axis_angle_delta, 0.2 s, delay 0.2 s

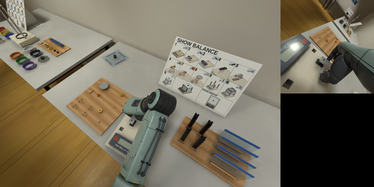R 498 326 80, 15 2 -99, -39 92 -4, 35, tips 19 19 149, 20 90 150, 8 54 76, -13 52 67. Base. Camera 347 68 661, 34 50 -79, 80 -60 -3

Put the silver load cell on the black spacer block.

position: 0.0 0.0 -0.2; gripper: 2.0; thumb: 0.0 0.8 -0.1; index: 0.1 -0.8 -0.1; middle: 0.0 0.0 0.0; ring: 0.0 0.0 0.0
